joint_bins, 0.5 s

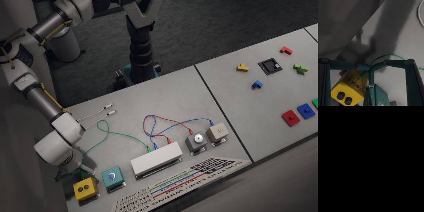R joints 78 72 -78 94 82 -81 -81, 586 -532 13, 9 0 -100, -21 98 -2, 2, tips 0 -9 166, 5 3 165, -5 4 166. Torso joints 281. Base. Camera 815 -343 910, -36 23 -90, 45 89 5

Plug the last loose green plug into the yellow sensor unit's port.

128 126 128 125 128 128 127 0 128 128 128 128 128 128 128 128 128 128 128 128 128
